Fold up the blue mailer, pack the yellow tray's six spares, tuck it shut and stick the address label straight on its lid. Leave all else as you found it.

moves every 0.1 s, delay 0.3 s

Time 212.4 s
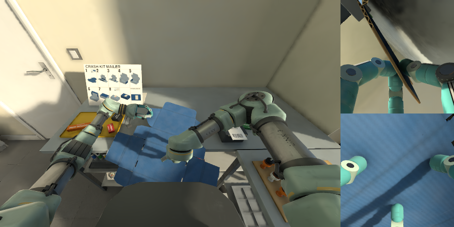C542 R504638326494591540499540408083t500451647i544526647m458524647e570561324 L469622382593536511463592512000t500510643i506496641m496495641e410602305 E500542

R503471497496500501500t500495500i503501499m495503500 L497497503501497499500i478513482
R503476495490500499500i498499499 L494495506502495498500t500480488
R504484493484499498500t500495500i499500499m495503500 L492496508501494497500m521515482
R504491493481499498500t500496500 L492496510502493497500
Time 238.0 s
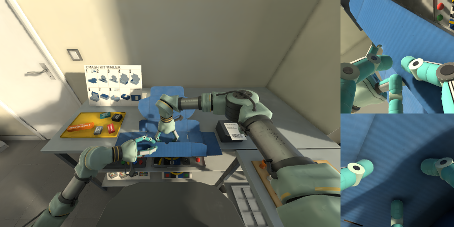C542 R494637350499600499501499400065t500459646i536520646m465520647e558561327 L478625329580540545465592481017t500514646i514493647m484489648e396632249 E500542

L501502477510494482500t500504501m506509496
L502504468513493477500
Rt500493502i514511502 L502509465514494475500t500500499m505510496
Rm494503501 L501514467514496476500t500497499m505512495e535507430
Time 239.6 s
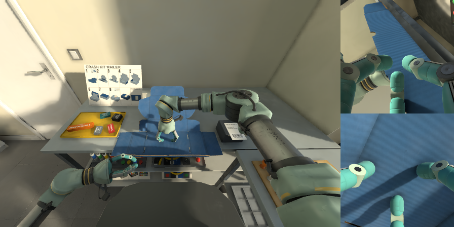C542 R495637350500600501502501400052t500462645i530517644m474515644e558561326 L457629310591524535477597493014t500516647i514493647m488493646e380618223 E500542

Rt500499501m493504502 L517496549500511503500
L529499537499512506500m496499501
L537501521499513508500
L539502506499513509500m498500501
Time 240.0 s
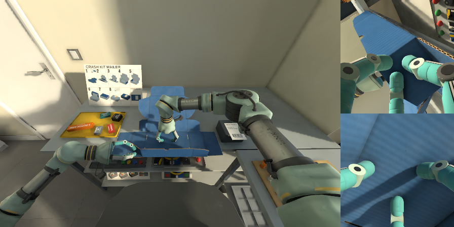C542 R495637350500600500502500400053t500461645i530517644m473515644e558561326 L455627324590538521463592491014t500516647i514493647m488492646e375613248 E500542

L532503496500511508500i500498501m501501500
L522502492500508506500
Rm494504502 L506501495500503503500
L487497502500496498500m501500500
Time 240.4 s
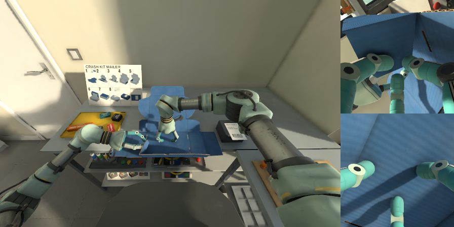C542 R495637350500600500502500400054t500461645i530517644m472516644e559560326 L465627333589545507455589496016t500516647i513493646m484491647e381612267 E500542

Ri505503502 L470494506501491494500t500501500i502499501e489500478
L458491506501489493500i503499500e483498470
L452488501502490493500t500502500i504499500m499499500e480494467
L449486497503491494500i502499500e478489466
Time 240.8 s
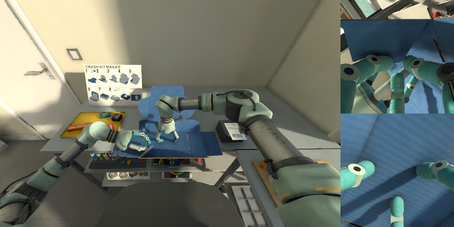C542 R494637350500600500502500400054t500461645i530517644m472516644e558560326 L469628332587549502451587499015t500516647i512492647m486492647e382612271 E500542

L452486494503493495500i501500500m498499500
L460487494503494496500t500501500
L473491495
L486495498
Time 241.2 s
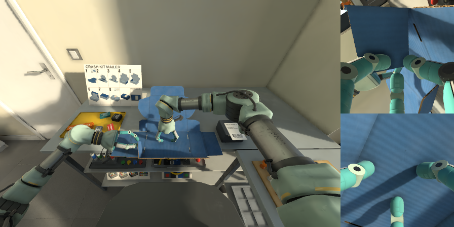C542 R495637350500600500502500400054t500461645i530517644m472516644e559560326 L453624333590541514459591495019t500517647i515491647m486491647e376610260 E500542

hold
hold
L501499500
hold
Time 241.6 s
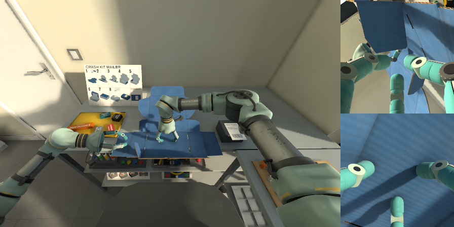C542 R495638350500600500502500400054t500461645i530517644m472516644e559561326 L442621332590538520462593496020t500518647i516491647m484491647e371606252 E500542

hold
hold
L500500501
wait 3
R502508494 L498496501t500501500i501499500m499499500
R502500493t500498501m493504502 L494493503t500503500i503498500m497498500
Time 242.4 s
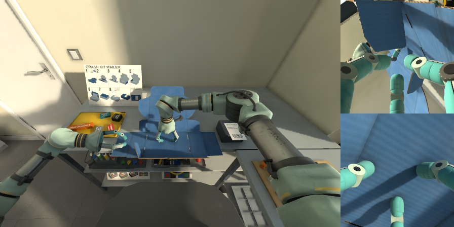C542 R495638350500600500502500400054t500461645i530517644m472516644e559561326 L441621332590538520462593496020t500518647i516491647m484491647e371606253 E500542

R502493493t500495501i508505502m491506502 L488489506t500504500
R502486493t500497501 L486487508501499500500i503498500m497499500
R503480493t500493501i508505501m491505501 L487486513503499500500t500504500i504498500m496498500
R504476492t500496500i504503500m495503500 L490489518505499501500
R506476488501500500500t500493500i506504500m493504500 L495492524506499501500t500504500i504498500m496498500
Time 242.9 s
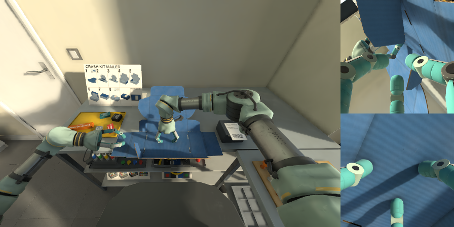C542 R495637348500600498502498400064t500458646i534519646m467519646e559560325 L439620332590538520462593495025t500521647i518490647m482489647e370605252 E500542

R508478485502500500500t500497500i504502500m497502500 L498496530508498502500
R512479479503500500500t500494500i506503500m495503500 L500497533509498502500t500504500i504498500m496498500
R515479474503500500500t500497500i504502500 L500498534509498502500
R517479469503500500500t500494500i505503500m495503500 L500497533509498502500t500505500i504497500m496497500
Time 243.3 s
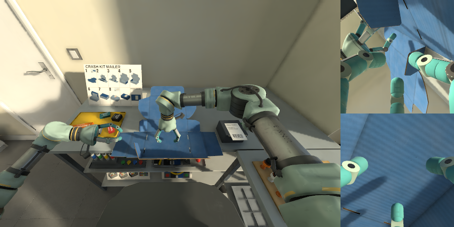C542 R496630346500600497502497400079t500452646i541524646m459524647e561555325 L435616338590537522462592499034t500525647i522488647m478488647e370603256 E500542

R518479468503500500500t500497500 L501497533509498502500t500503500i503498500
R519480468503500500500t500495500i505503500m495503500 L501497533509498502500t500505500i505497500m496497500
R518480469504500500500i503502500 L501497533509498502500t500503500i503499500
R516483471504500500500t500495500i505503500m495503500 L500498533509498502500t500505500i504498500m495498500
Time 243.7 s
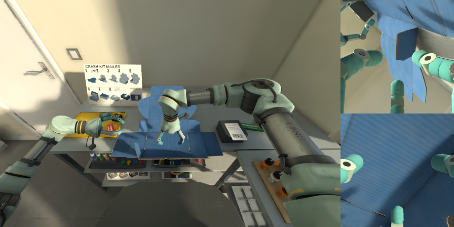C542 R500623338500600502502502400091t500446646i547527647m454527647e568550324 L435616350589536528460591508043t500530647i526485647m474485647e374604264 E500542

R513487473504501500500i503502500m497502500 L500498533509498502500t500503500m497499500
R509494477503500500500t500495500i505503500m495503500 L500498533509498501500t500505500i505497500m495498500e519503526
R506499481503500501500t500497500i502501500m498501500 L500497533509497502500t500503500i503498500m497498500
R503503485503500500500t500495500i505503500m495503500 L500497533509497502500t500505500i505497500m496497500
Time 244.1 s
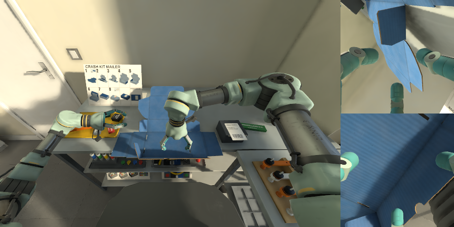C542 R506617327500600506502506400103t500441647i551530647m449530647e575545322 L435615362588535533458589517053t500535647i530483647m470483647e378605273 E500542

R502505487503500500500t500497500i502501500m498501500 L500496533510498502500t500503500i503498500
R501508488503500500500t500494500i505503500m495503500 L501497535510498502500t500505500i504497500m496497500
R501511489503500500500t500497500i503501500m498501500 L503498535509498501500
R501515492t500495500i505503500m495503500 L507500533506498501500
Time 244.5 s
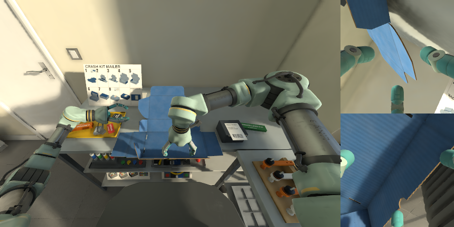C542 R508615321499599511501511401112t500436647i556532647m444532647e577544321 L434614374586532539456586525063t500540647i534480647m466480647e384605281 E500542

R501518494t500498500i503501500m497502500 L510502529
R501521496t500495500i505503500m495503500 L515503518501499501500
R501522497t500497500i502502500m497501500 L519502507
R501524498t500494500i505503500m495503500 L527501497
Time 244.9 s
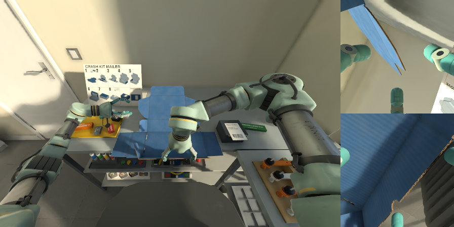C542 R508619317499599514501514401123t500430647i560535647m440535647e576546322 L435614387585529544455583533072t500545647i538478647m462478647e391602291 E500542

R500523498t500497500i502501500m498501500 L533501493
R500524498t500495500i505503500m496503500 L539502493
R501525498t500497500i503501500m498502500 L541502493
R501533498t500496500i503502500m496502500 L541502494
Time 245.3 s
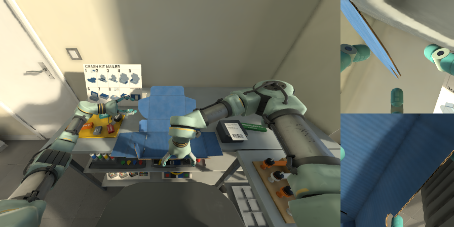C542 R508627317499599514501514401135t500425647i565538647m435538647e575552322 L440615391585529544454582534073t500545647i538478647m462478647e395602294 E500542

R501538498 L539501493e517514500
R501530498 L534501494
R501516498 L528499492501503500500
Rt500505502 L522491481504516501500
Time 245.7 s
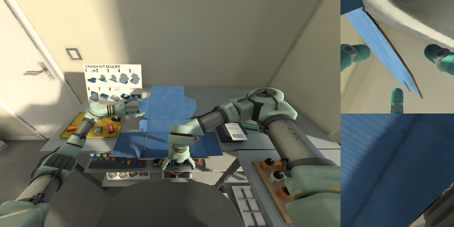C542 R508636316500599514501514401142t500419647i570540647m430541647e574559323 L454617390584530545454582534073t500545647i538478647m462478647e399607293 E500542

Rt500508504 L519483468510530502500
Rt500510504 L512478460526535503500
Rt500511505 L506479457542532501500
Rt500512505 L501485456550525498500
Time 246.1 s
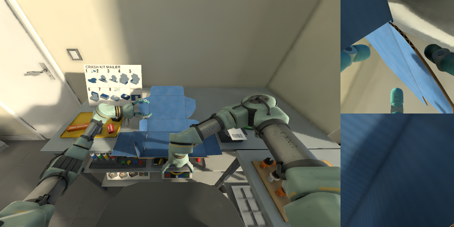C542 R508643317499598518501518402142t500412644i571541647m428541647e573564324 L463617388585529543454582535073t500545647i538478647m462478647e402610294 E500542

Rt500512505 L499489455550519496500
Rt500513505 L499495455547513498500
L500499456543509500500e489522467
Rt500514506 L501502463536506502500t500498499e491519470
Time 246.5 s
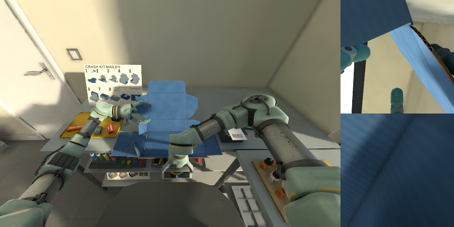C542 R507643317499598519501519402142t500413645i571541647m428541647e573564323 L467610372597521516475556579073t500545647i538477647m462477647e399608294 E500542

Rt500515506 L501502474525504502500
L501500493507501501500
Rt500516505 L501497512489499499500
Rt500516505 L501495529472496498500
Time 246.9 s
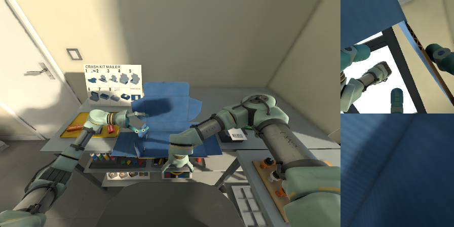C542 R508643317499598520501520402142t500414645i571541647m428541647e573564324 L467609357599513512487509599073t500546647i538477647m462477647e395615283 E500542

Rt500517505 L501497540461494498500
L502501547452488500500
Rt500517505 L503506548447484503500t500500501
L503509544446479504500
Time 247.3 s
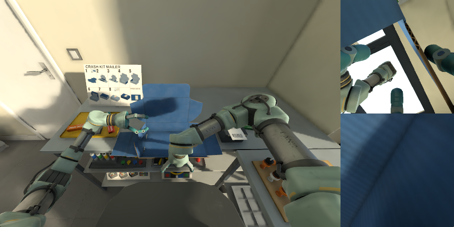C542 R508642318499598520501520402142t500415646i571541647m428541647e573563324 L467609359599513511487512598072t500544646i538477647m462477647e395614284 E500542

Rt500517505 L502510535450479502500t500501500e513487520
L502507521465484501500
L501503509
L501500502495497500500
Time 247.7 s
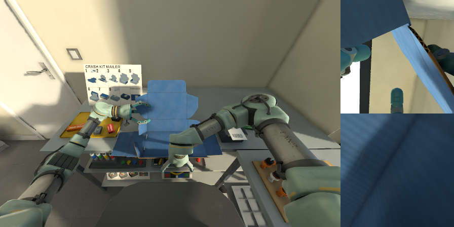C542 R507642318499598520501520402142t500417646i571541647m428541647e573563323 L467611375596523517472564571072t500544647i538477647m462477647e400606296 E500542

Rt500517506
Rt500518506
L500498499
L494499499
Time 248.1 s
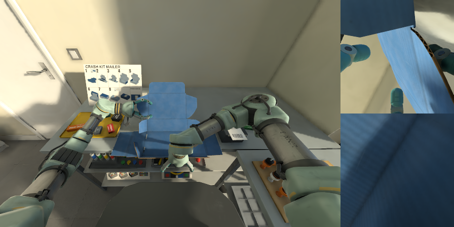C542 R507642318498598520501520402142t500417646i571541647m428541647e573563323 L467613380593529522464582544073t500545646i538477647m462477647e402605298 E500542

L485499499
R502509496t500519506 L472499500
L462498500
R502510496 L456499499
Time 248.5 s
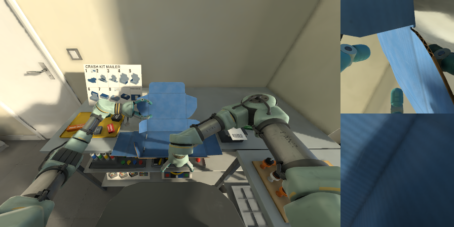C542 R507642318498598520501520402142t500417646i571541647m428541647e573563323 L467613381593529523464582544073t500545646i538477647m462477647e402605298 E500542

Rt500519505 L455499495499499500500t500499500
Rt500520505 L455501483495496499500
R503510496 L455503468492492498500i499501499m501501499
L456505455488489497500t500499500
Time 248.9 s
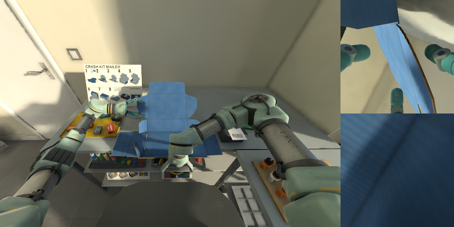C542 R507642318498598521501521402142t500417646i571541647m428541647e572563323 L455613381593529523464582544073t500545646i538477647m462477647e397602297 E500542

L457506447487487496500i500501500e461515435
L458506445486486495500t500496500i495503500m505503500e464511432
Rt500520506 L461506444487486495500t500498500i499501500m501501500
L469508443491486493500t500495499i494503499m506504499e468499426
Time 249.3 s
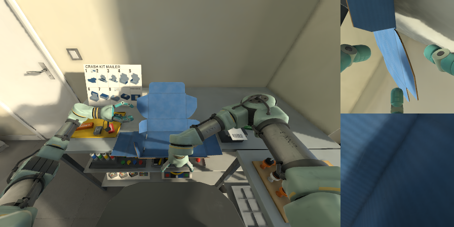C542 R507642318498598521501521402142t500417646i571541647m428541647e572563323 L439614372591529528462586535071t500544646i537478646m463478646e386603285 E500542

Rt500521506 L479509441495487490500t500499500i501499500m499500500e471494422
L494513442501488487500t500501500e485504422
L507514444507489484500m497498501
L517517444512489482500t500500501i501500500m499499500
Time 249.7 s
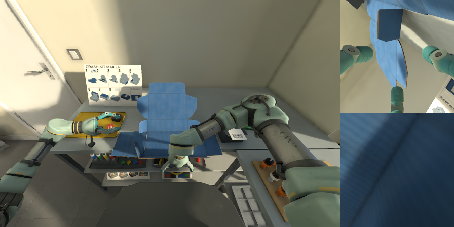C542 R508643318498598521501521402142t500417646i571541647m428541647e573564324 L425617354587529539463592514064t500541646i534480646m466480646e373606261 E500542

Rt500522507 L522518440515487481500
L522521440515487481500t500498500i498502500m503502500
L522526444514488482500t500500499i499500500m501500500
Rt500522506 L518534457511491486500t500499499i499500500
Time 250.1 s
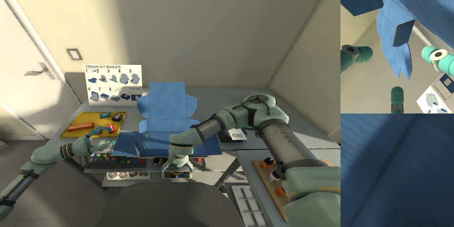C542 R508643318498598521501521402142t500417646i571541647m428541647e573564324 L425621335585512552477596515066t500541646i536479646m465480647e372610234 E500542

L514543474507495492500m499500500
Rt500523506 L509549488503498497500t500498500i498501500m502502500
L507552496501500499500t500495500i493504499m507504499
R502510496 L505548498t500500501i500500501m500500501e518514513
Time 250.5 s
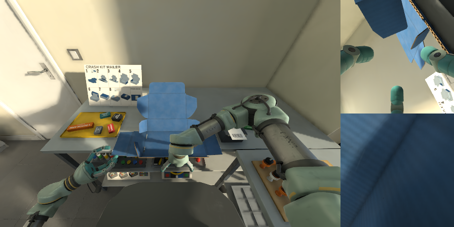C542 R508642319498598521501521402142t500417647i571541647m428541647e573564324 L432629316576485564494596529063t500540646i535480646m466480646e393626210 E500542

L505540498i502499500m498499500
L504527498
R503510495492499499500t500522505 L503514499t500501500
hold
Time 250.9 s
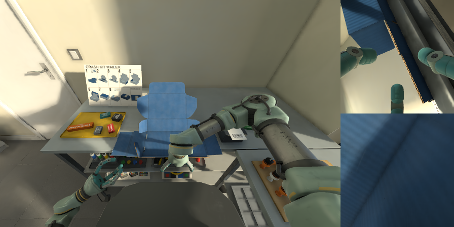C542 R507642319498598521501521402142t500418647i571541647m428541647e573564324 L434646313574480565497595532056t500537646i531482646m469482646e402632210 E500542

hold
hold
L502499503
L503499508t500501500m499499501
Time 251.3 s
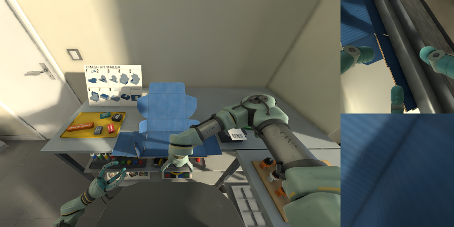C542 R507643319498598522501522402142t500418646i571541647m428541647e573564324 L435654312574480565497595532062t500539647i534480646m466481646e404634212 E500542

L506499515
L508499519t500502500i502499500m498499500
L509499522
L508498521
L506495515
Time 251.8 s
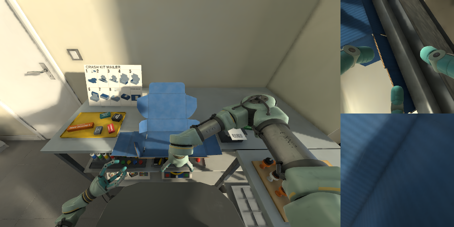C542 R507643319498598522501522402142t500418646i571541647m428541647e573564324 L436654315574481565497595532064t500540647i534480646m465480647e404635214 E500542

L503489507500500501500t500502500i502499501m498499500
L500482501500500504500
Rt500522506 L497476498500500507500t500503500i503498500m497498500
L496473498501500509500i502499500
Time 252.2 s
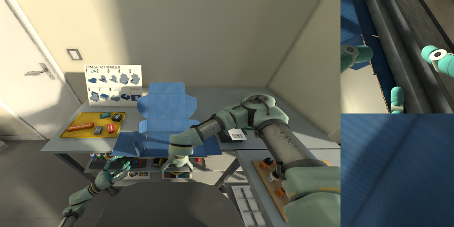C542 R507643318498598522501522402142t500418646i571541647m428541647e573564324 L439653322574481564497595532066t500541647i536479646m464479647e405637220 E500542

L497473498501501510500t500504500i503498500m496497500
L498473498501504513500m496497500
L499472498501507516500t500504500i503498500m495496500
L500471498501510518500t500503500i503498500m494495500e460474508
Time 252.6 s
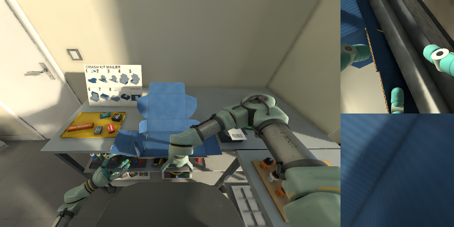C542 R507643318498598522501522402142t500418646i571541647m428541647e573564324 L438647322575485564491594532072t500544647i539478647m462479647e401634217 E500542

L502471498501511518500t500503500i503498500m493494500
L502475500501512518500t500503500i503498500m493494500
Rt500523507 L501479502501512518500t500504500i503498500m493494500
L501482503502513518500t500504500i503498500m494494500
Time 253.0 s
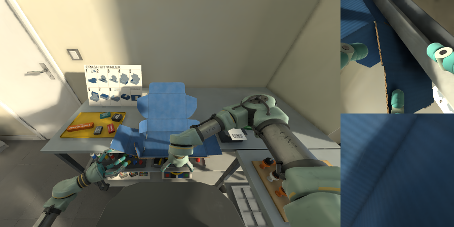C542 R507643318498598521501522402142t500418646i571541647m428541647e573564324 L437638321581498559477591534080t500548647i541476647m458477646e390627217 E500542

L502483504502514517500t500504500i504498500m494494500
L502483505503514517500t500503500m494495500
L502485507503515517500t500505500i504498500m494495499
L502487515505517516500m495496499
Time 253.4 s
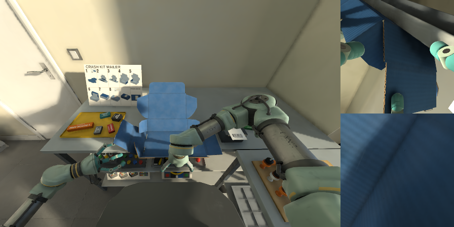C542 R508642318498598522501522402142t500418647i571541647m428541647e573564324 L438631321587516547463584539090t500553647i545474647m452473647e377616224 E500542

R502510496t500522506 L501489524508520515500t500505500i505498500m494496499
R500509496491502499500 L501490532510522514500
R498508496489506500500 L501490535511523513500t500503500i504498500m495497500
R494507496488511501500 L503492540512524512500t500503500i503498500m495498500
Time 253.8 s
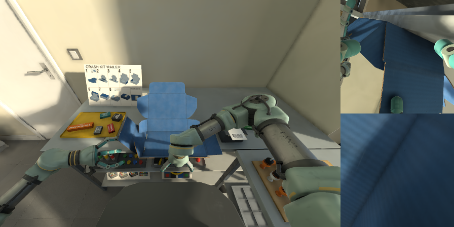C542 R508642318498598522500522402142t500418647i571541647m428541647e573564324 L438626323589532532455574550101t500558647i549471647m447468646e369606236 E500542

R491506497486515501500 L504494544513524510500t500504500i503498500
R489506498486518501500 L507496548514525509500t500505500i504497500m495498500
R488505499485520502500t500521506 L509496548513525507500t500504500i504497500
R488505500485520502500t500521506 L514496540509521505500t500504500i504497500m494498500
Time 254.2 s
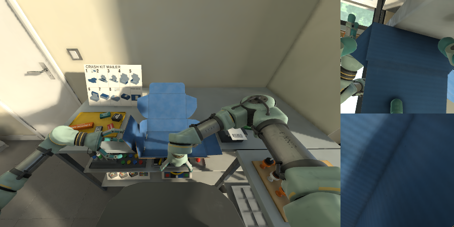C542 R506642318498598520494520402142t500418647i571541647m428541647e572564324 L438624334589543513461560570111t500562647i554469647m442466646e370601258 E500542

R489506501485519502500t500521505m501500499 L517496530505515502500t500504499i504498499m495498499
R491506501486517501500 L520498522501511500500t500505499i504498499m494498499
R493507500486514502500 L521499519500510499500t500504500i504498500
R495508499487512502500 L522501519499510500500t500505500i505497500m494498499
